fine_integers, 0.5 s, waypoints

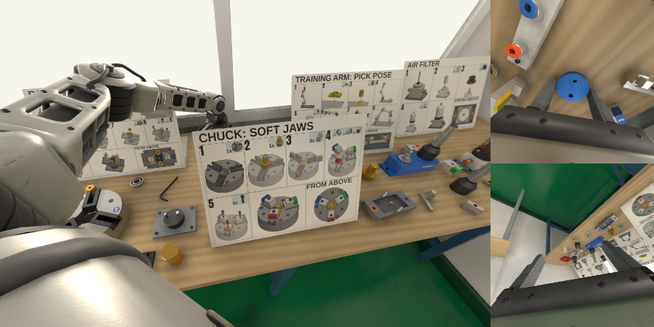R 280 -410 334, 57 0 -82, 0 100 0, 110. L 549 373 15, 9 -4 -99, 45 89 0, 60. Base. Head 29 46. Camera 111 39 499, 61 34 -72, 48 -88 0
28020,-40977,33363,-43,25410,31,11000,54903,37293,1475,7083,29581,-317,5971,0,0,0,5007,7978

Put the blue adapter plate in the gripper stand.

28016,-40979,33365,-43,25409,31,11000,54890,37294,3628,7074,29586,-315,4643,-17,9,-3,5007,7978
